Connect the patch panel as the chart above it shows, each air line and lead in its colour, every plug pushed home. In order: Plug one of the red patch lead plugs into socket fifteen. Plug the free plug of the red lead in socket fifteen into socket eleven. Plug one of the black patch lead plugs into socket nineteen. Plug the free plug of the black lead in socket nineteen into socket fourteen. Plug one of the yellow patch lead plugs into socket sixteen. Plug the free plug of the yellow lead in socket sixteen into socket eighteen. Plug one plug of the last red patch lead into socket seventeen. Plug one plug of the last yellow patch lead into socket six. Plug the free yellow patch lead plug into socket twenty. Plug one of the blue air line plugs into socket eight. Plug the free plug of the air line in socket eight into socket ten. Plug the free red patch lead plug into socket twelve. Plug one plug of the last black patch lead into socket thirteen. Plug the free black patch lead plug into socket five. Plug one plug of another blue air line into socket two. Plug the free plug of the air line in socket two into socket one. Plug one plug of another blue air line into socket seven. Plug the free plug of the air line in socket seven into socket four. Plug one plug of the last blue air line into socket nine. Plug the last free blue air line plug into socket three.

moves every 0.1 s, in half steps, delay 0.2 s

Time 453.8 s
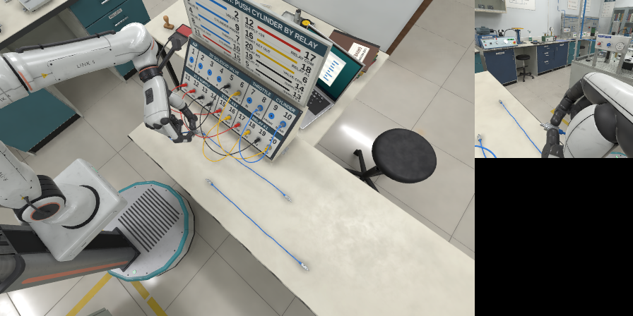C569 R454653330553581475487479403000t525553655i527579657m509564589r486561580l468559572e353585303

R476480554487478509500
R478486554489478511500
R478488554489478511500
R478492555487478511500
R480494555487478511500t502513493i502487493
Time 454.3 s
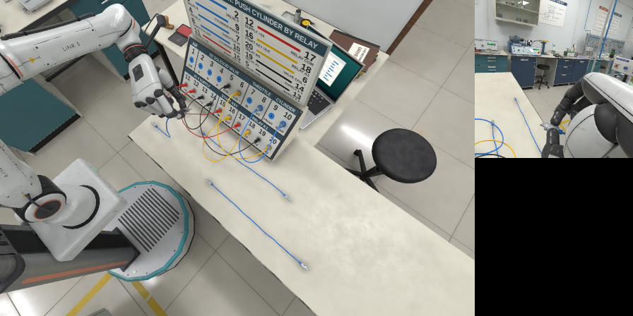C569 R448648344550583476508468405000t525553655i527579657m509564589r486561580l468559572e351585306

R480496555487478511500t502515492i502486492
R480496555487478511500
R481500557487478511500t502513494i502488494
R485500555487478511500t502511495i502490495r500501499
R484504553487478511500t502513494i502488494
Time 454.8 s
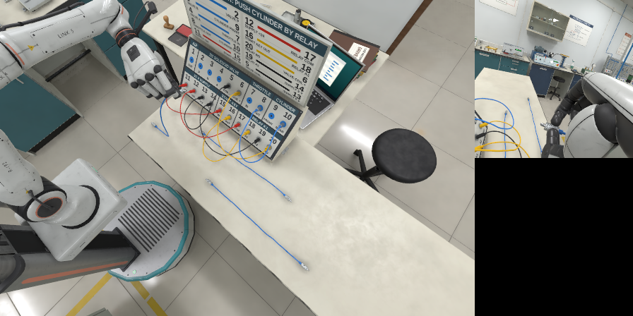C569 R442647361545586475533458416000t525553655i526579657m509564589r486561580l468559572e349588314

R484504553487478511500t502512494i502489494
R486508553487478509500t502513494i502488494
R486512553487478509500t502514493i502487493
R489516554487478509500t502515492i503486492
R490518553487478509500
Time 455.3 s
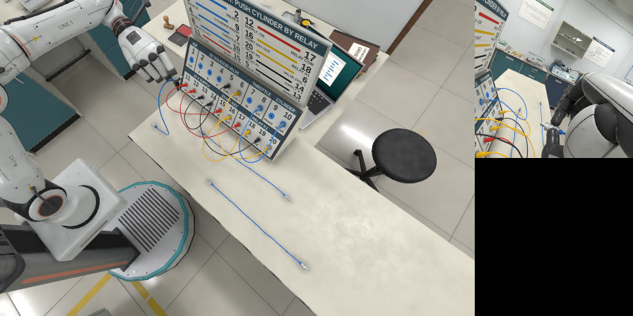C569 R438650377541586471554451431000t525553655i526579657m509564589r486562579l468559572e349592322

R494524552486478508500
R496530551486478508500
R498536550486478508500
R499540554483478506500
R502546555485478506500
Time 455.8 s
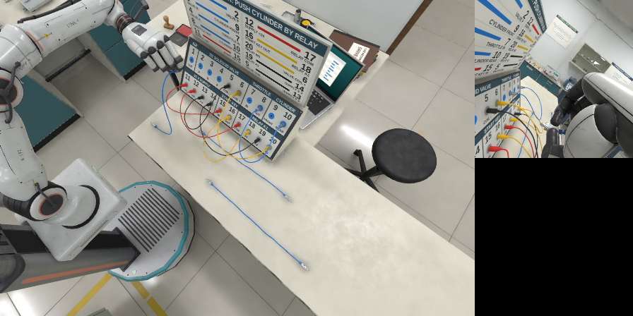C569 R436657392540585465570448452000t525553655i527579657m509564589r486562579l468559572e349598331

R504550556487480505500
R509550550489482504500
R512554549493484503500
R516554547494488502500
R517552545496490501500
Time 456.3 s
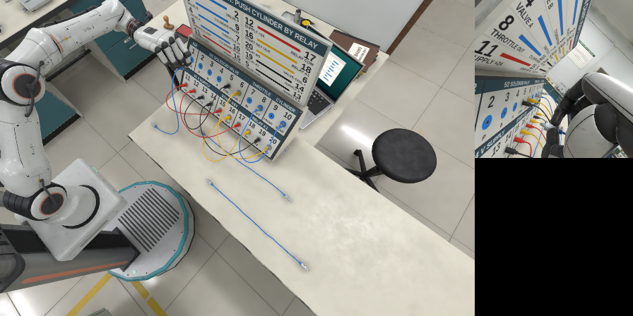C569 R438671407542582460579446472000t525553655i527579657m509564589r486562579l468559572e351609342

R517540532498492501500
R512526519500494500500
R507510508
hold
Rt502511494i501490495
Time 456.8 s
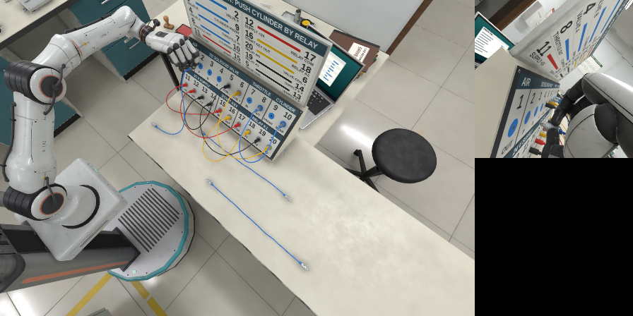C569 R442681415543581460581446478000t525553655i527579657m509564589r486562579l468559572e353618349

R500496496503498501500t501507496i500494497
hold
hold
hold
hold
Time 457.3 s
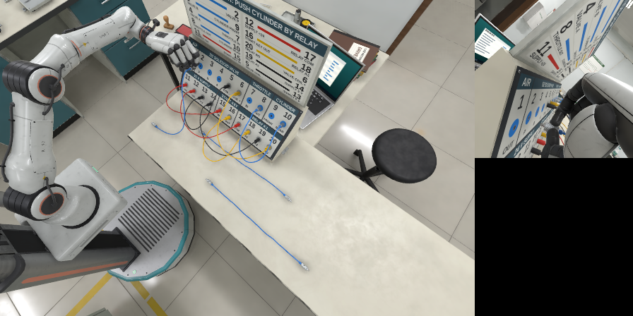C569 R442681415543581461582446478000t525552654i526579657m509564589r486562579l468559572e353617348

hold
R502498495
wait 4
R503498501
R506500504500502500500
R507502506
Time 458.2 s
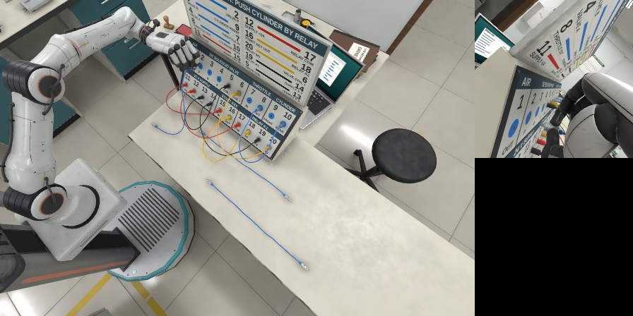C569 R442681415543581461582446478000t525552654i526579657m509564589r486562579l468559572e353617348

R509504507
R509502507
R507504508
R505502507500500500500
R503500503
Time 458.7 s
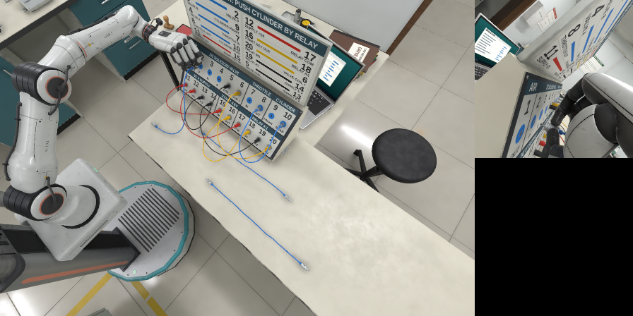C569 R444682418543581460582447478000t525552654i526579657m509564589r486562579l468559572e355622351

R502500499
hold
hold
Rt502511495i502491496l501500501
R502498499i502490495
R502500499t502512494
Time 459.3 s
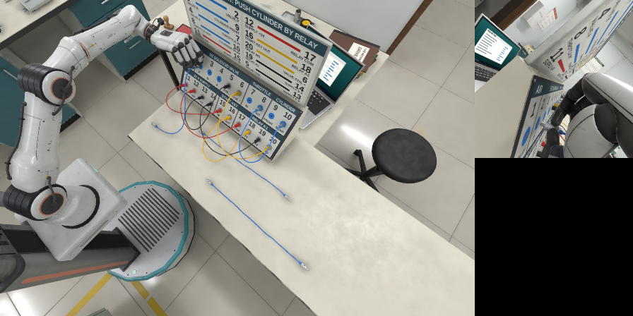C569 R445682419543581460581446478000t525552654i526579657m509564589r486562579l468559572e355623351

R502500499
R502500499
R502500499
R502502499
R502500499
